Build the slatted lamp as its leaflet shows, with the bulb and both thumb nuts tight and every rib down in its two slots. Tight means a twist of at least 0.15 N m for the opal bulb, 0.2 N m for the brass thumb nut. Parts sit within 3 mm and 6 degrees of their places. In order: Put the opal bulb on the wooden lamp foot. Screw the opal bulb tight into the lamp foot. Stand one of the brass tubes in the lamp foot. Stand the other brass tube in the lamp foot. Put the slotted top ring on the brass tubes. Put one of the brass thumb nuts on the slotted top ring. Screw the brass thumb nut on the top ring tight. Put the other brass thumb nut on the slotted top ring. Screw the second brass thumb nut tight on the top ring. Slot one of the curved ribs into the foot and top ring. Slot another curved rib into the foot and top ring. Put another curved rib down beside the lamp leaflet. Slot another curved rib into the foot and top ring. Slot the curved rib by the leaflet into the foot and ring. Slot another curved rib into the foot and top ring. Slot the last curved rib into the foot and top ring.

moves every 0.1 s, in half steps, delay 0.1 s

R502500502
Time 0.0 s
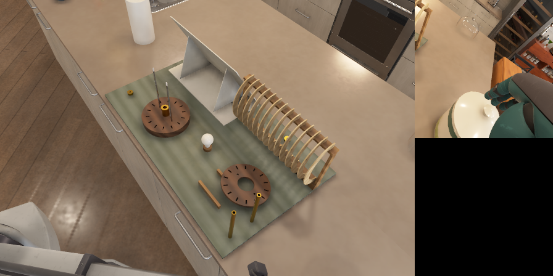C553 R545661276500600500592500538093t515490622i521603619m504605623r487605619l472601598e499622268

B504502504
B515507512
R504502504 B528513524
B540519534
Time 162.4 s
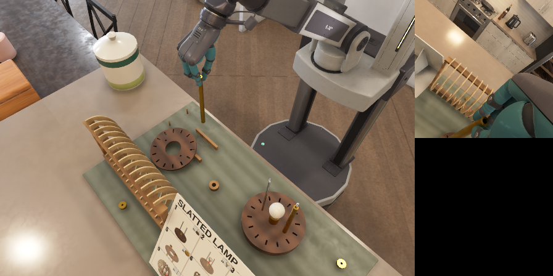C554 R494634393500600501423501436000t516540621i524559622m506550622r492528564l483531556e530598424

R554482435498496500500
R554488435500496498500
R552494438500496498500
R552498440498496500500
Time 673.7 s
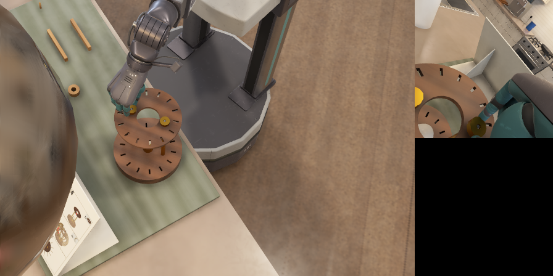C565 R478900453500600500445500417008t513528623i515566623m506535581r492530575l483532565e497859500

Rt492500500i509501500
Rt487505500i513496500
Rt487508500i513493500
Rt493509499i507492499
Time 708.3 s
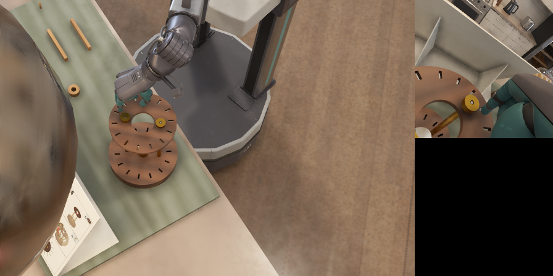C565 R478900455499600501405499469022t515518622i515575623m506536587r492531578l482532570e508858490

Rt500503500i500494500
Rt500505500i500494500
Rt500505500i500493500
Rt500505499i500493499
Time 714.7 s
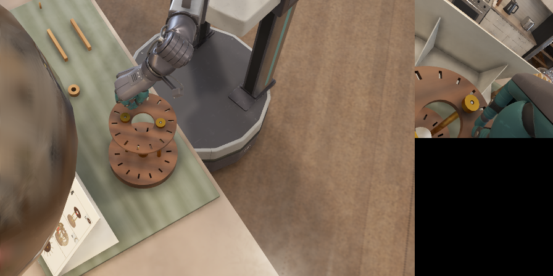C565 R478900455499600501405499469000t516542622i519551620m506536584r492529571l484530562e508858490

Rm500498496r500499496l501500497
Rm500498496r500499496l500500498
Rm500498496r500499496l500500498
Rr500500496l500501499
Rm501498496l500501499
Rm501499496r499500497l500501499
Rr499500497
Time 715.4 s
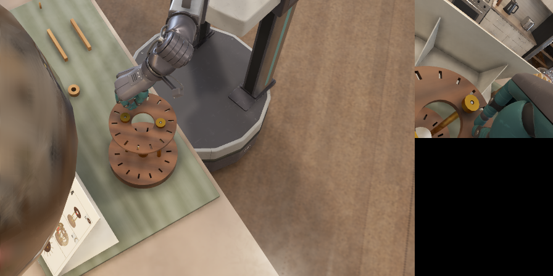C565 R478900455499600501405499469000t516543622i519552620m506536580r492528564l483531557e508858490

Rm500499496
Rm500499496
Rm500499496
Rm500499496
Rm500499496
Rm500499496
Rm501499496
Rm501499496
hold
Rm500499497
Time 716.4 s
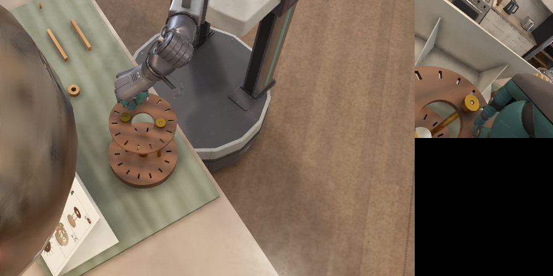C565 R478900455499600501405499469000t515543622i519552620m507534573r492528564l483531556e508858490

Rm500499497
R498494500t503524488i502477489m500498499r500501500l501500502
R498486500t506537476i505465477
R496480500500498498500t508541470i507460471m500499500
R496482500500492498500t505523489i503480490
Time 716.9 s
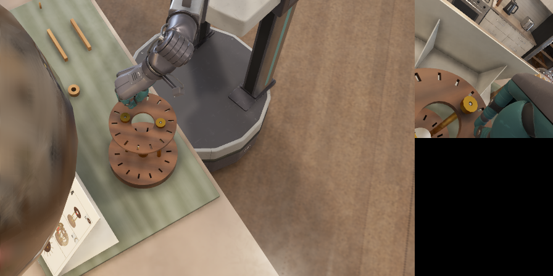C565 R478897455499600501405500469000t511544621i519548619m507533572r492529565l483531557e508856490

R496486496500484500500t507519491i502485493m500499501r499500500l500500502
R494492492500476500500t505496501i498511505m501500506r500500503
R491494487500472498500t504479505i496527509m501501512r500501506l500500507
R489496485498470498500t503473506i495533509m500502514r500500507l500501511
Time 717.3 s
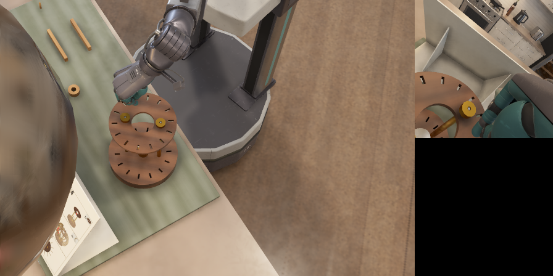C565 R477895454500600501411500455000t510552615i520538614m506534572r492529568l483531560e505854492

R487498483498468498500m500502514r500500506
R487498483498468500500t506479505r500500505
R489498483500470500500m500501504r499501503
R489500485500470500500m500501502l500501502
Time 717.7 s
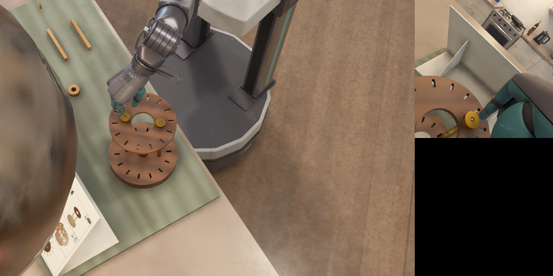C565 R476894450500600501424500436012t514526622i515569623m506536586r492530576l482532569e500854493

R489500487498470500500r499501501l500501502
R489502487498470498500r500501501
R491504489500472498500
R494508494500478500500
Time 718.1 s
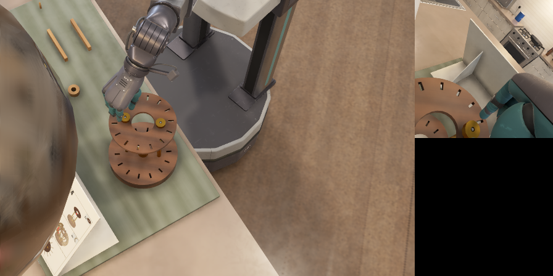C565 R474895447500600501439501421013t514525622i515570623m506536587r491531578l482532570e495854493

R496512498498486500500
R496514502
R496512502500498500500
hold
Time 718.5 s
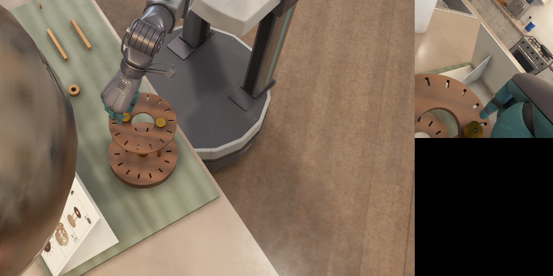C565 R474897447500600500444500417013t514525622i515570623m506536587r491531578l482532570e494856494

hold
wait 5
R496504500
R496506500
R496506502
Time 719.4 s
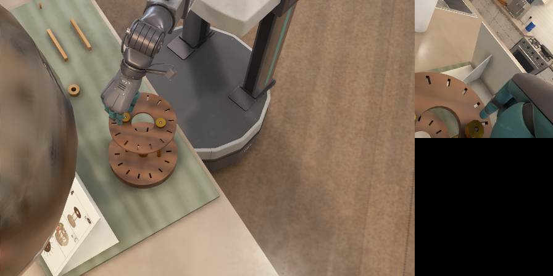C565 R474898447500600500444500417013t514525622i515570623m506536587r491531578l482532570e494857494

R496506502
R496508500
R496508500
hold
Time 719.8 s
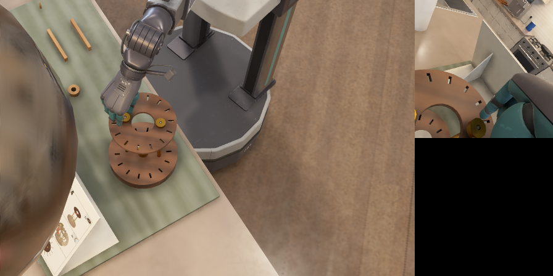C565 R474900447500600500444500417013t514525622i515570623m506536587r491531578l482532570e493858494

hold
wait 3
Rt500504500i500494499
Rt501505500i501492499
Ri501494499
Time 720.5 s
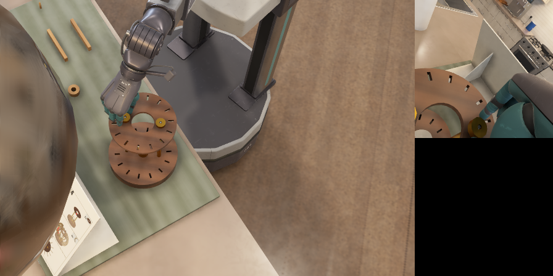C565 R474900447500600500444500417008t515528622i516565622m506536587r491531578l482532570e493859494

Rt500504500i500501500
R498500500t500505499i500498500m500499499r500500499l501500500
Rt501511496i501492498m500498496r500499496l501499497
Rt502516494i502485497l502499496
Rm500498496r500499496
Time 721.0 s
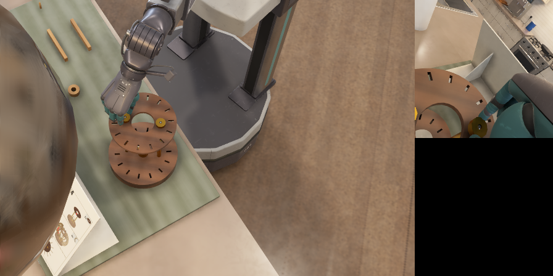C565 R474900447500600500444500417005t515530622i516564622m506535584r492531576l482531568e494859494

Rt502516495i502486497m501498496r500499496l502500496
Rm501498496r500499496l501499496
Rm501499496r500499496l501499496
Rm500499496r500499496l501499496
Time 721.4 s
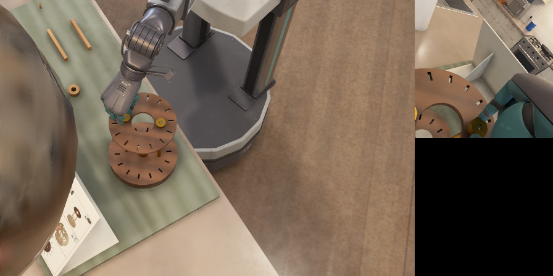C565 R474900447500600500445500417003t514530622i516564622m507533580r492530572l483531563e494859494

Rm500499496r500499496l501500496
Rm500499496r500499496
Rm500499496r500499496
Rm500500496r500500496l500501498
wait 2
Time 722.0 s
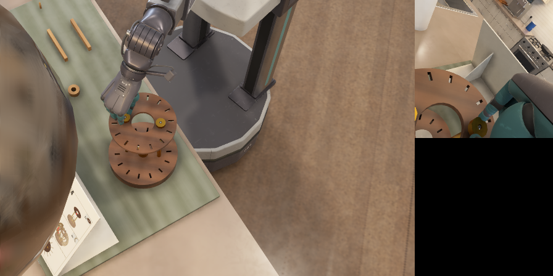C565 R474900447500600500444500417003t514530622i516564622m507532572r492528565l483531557e494859494

Rm500500497r500500497
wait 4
Rt501509497i501491498m500500502r500500502l500500502
Rt500496500i500504501m500501504r500500503l500500503
Rt498495500i502504501m500501505r500501504l500500504
Rt493497500i507503501m500501504r500501504
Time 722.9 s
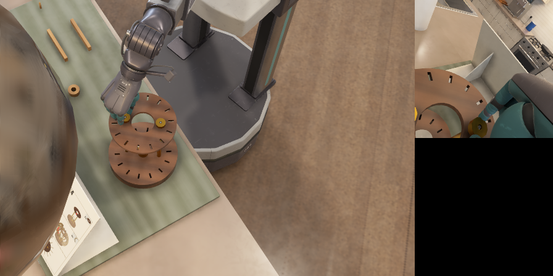C565 R474900447500600500444500417009t513526622i517567623m507533574r492529568l483531560e494859494

Rt488502500i512498500m500501503r500501503l500500503
Rt486507500i513494499m500500503r500500503
Rt491509500i509492499l500501502
Rt500511499i501490498m500500502r500500502l500501502
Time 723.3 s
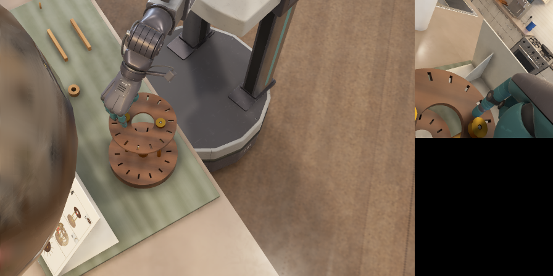C565 R474900447500600500444500417001t500531622i530562622m507533577r492529571l483531562e494859494

Rt509514498i494486496
Rt513516497i491483495m500501502r500501502
Rt514510498i493488496l500500501
Rt514511498i493488496
Rt514511497i493488496
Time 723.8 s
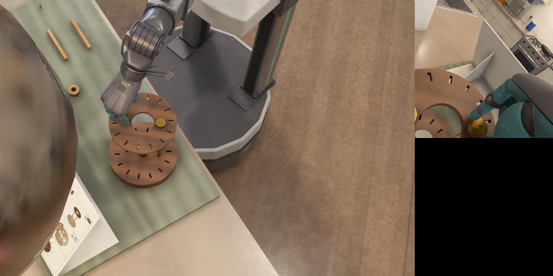C565 R474900447500600500444500417000t502535622i528557622m507534578r492530573l483532564e494858494

Rt515512496
Rt516513494i494487495
Rt517514494i494486495l500500501
Rt517515494i494485495
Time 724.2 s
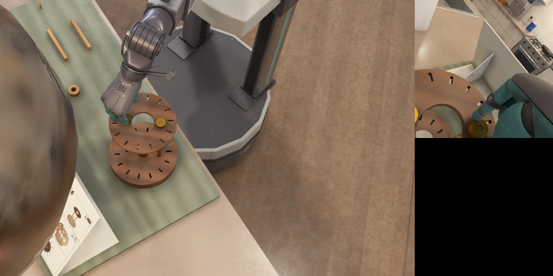C565 R474900447500600500445500417000t503534621i525559622m507534579r492530573l483532564e494859494

Rt517515494i495484495
Rm499500501r500500501
Rt512497500i496503500
Rt512495501i497507501
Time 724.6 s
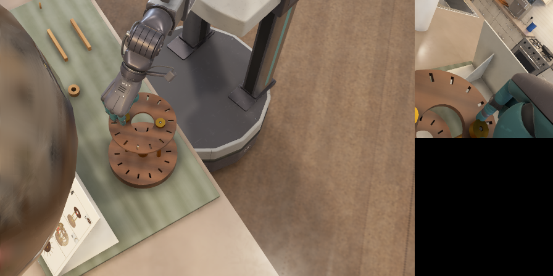C565 R474900447500600500445500416003t505530621i518562622m506534580r492530574l483532565e493859494

Rt510495500
Rt500498500i502504501
Rt490501500i509499501
Rt485506500i514495499
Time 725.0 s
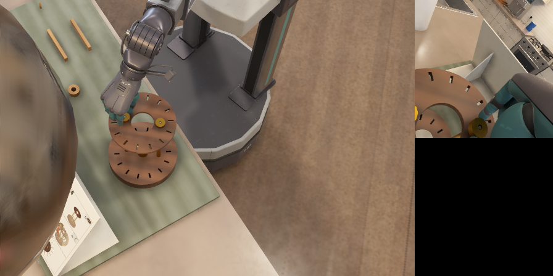C565 R474900447500600500445500417010t513526622i517568623m506534580r492530574l483532565e494859494

Rt486508500i513493499
Rt495510500i505491499
Rt506513498i497488497
Rt513516497i491483495
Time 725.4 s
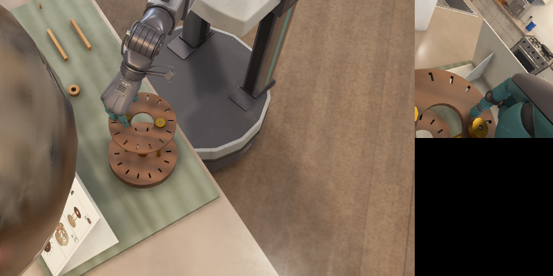C565 R474900447500600500444500417000t499534622i530559622m506534580r492530574l483532565e494859494

Rt515512498i492487496
hold
Rt515512497i495488496
Rt515513496i495488496
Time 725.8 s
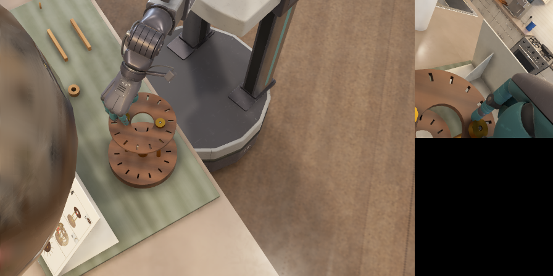C565 R474900447500600500445500417000t502534622i526558622m506535580r492530574l483532565e494858494

Rt516514494
Rt516515494i494487495
Rt516516493
Ri495485495
Rt516517494
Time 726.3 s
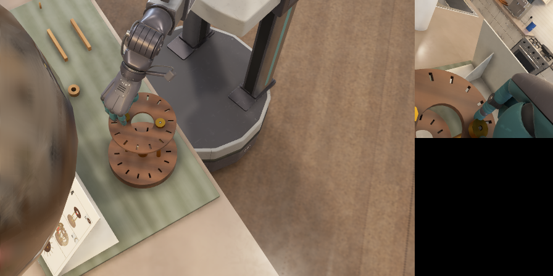C565 R474900447500600500445500417000t504533621i521561622m506534580r492530574l483532565e493859494

Rt512516494
Rt511509497i499490497
Rt508497500i499502500
Rt509493501i499507501
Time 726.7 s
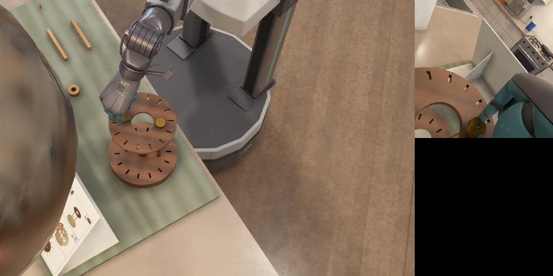C565 R473900447500600500445500417001t508532621i516562622m506534580r492530574l483532565e493859495

Rt507494501
hold
Rt500499500
Ri501500500
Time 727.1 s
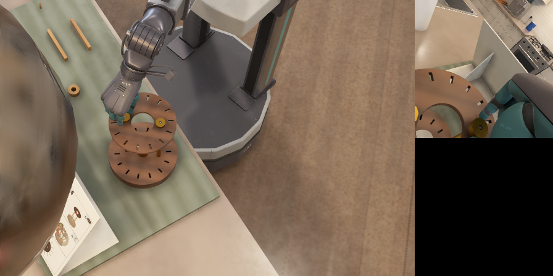C565 R474900447500600500444500417011t515525622i516568623m506534580r492530574l483532565e494859494

Ri500499500
Ri500501500m500501503r499501502l500500504
Rt500501500m500501505r499501503l499501505
Ri500499500m500502506r499501503l500501505
Rt500504500i500495499
Rt500505500i501493499l500500502
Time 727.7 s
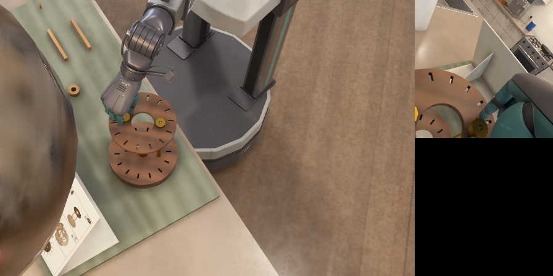C565 R474900447500600500444500417011t515526622i515568623m506536585r491531578l482532569e494859494

Rt500505500i501496499
Rt500501499i500503500
Rt500508497i500496499m500499498r500499498l501500499
Rt501515495i501488498m500498496r500499496l501499496
